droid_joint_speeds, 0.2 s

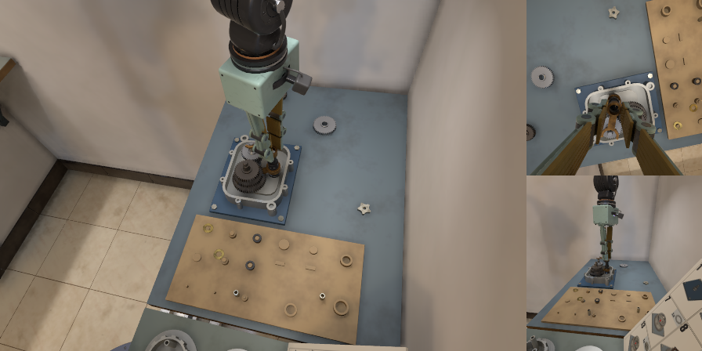R joints 31 37 111 0 32 79, 641 -367 138, 0 0 -100, -94 35 0, 26. Torso joints 155. Camera 213 -510 733, 50 20 -84, 23 -97 -10

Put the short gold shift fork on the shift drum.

[0.00, 0.02, 0.01, 0.00, -0.02, 0.00, 0.92, 0.000]
